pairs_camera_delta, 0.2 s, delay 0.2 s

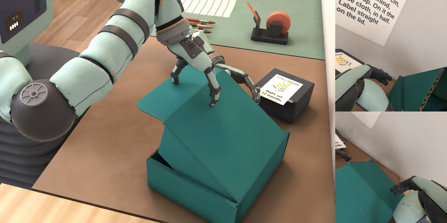R 53 -44 757, -7 74 67, 81 43 -39, 79, tips 14 -5 102, 18 86 105, 3 87 105. L 163 -28 889, -6 83 -56, -100 -4 5, 78, tips 12 6 104, 18 -85 105, 3 -84 105. Base. Camera 642, 0 -78 -63

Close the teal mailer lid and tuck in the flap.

R: position x=+0 y=+1 z=+0 rotation rx=+0.0 ry=+0.1 rz=-0.1 grip=-1 thumb thumb_x=+1 thumb_y=+1 thumb_z=+0 index index_x=+0 index_y=+2 index_z=+0 middle middle_x=+0 middle_y=+0 middle_z=+0 | L: position x=-1 y=+23 z=-12 rotation rx=+0.1 ry=-0.1 rz=-0.1 grip=-1 thumb thumb_x=+0 thumb_y=+0 thumb_z=+0 index index_x=+0 index_y=+0 index_z=+0 middle middle_x=+0 middle_y=+0 middle_z=+0 | base forward=+0 left=+0 turn_left=+0.0
